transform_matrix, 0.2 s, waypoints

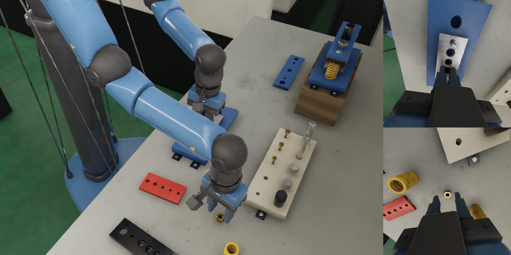R 567 -321 41, 0 0 -100, 97 -26 0, 38. L 425 -87 57, -1 -8 -100, 100 -10 0, 13. Base. Camera 672 -741 789, -28 63 -73, 91 41 0
right matrix: 0.258 0.966 0.000 0.567 0.966 -0.258 0.004 -0.321 0.004 -0.002 -1.000 0.041; gripper: 0.038
left matrix: 0.095 0.995 -0.009 0.425 0.992 -0.096 -0.082 -0.087 -0.083 -0.002 -0.997 0.057; gripper: 0.013
base: 0.000 0.000 0.000

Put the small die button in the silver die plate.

right matrix: 0.259 0.966 -0.001 0.567 0.966 -0.259 0.003 -0.322 0.003 -0.002 -1.000 0.040
left matrix: 0.095 0.995 0.000 0.425 0.995 -0.095 -0.002 -0.089 -0.002 0.000 -1.000 0.050; gripper: 0.007
base: 0.001 0.000 -0.001
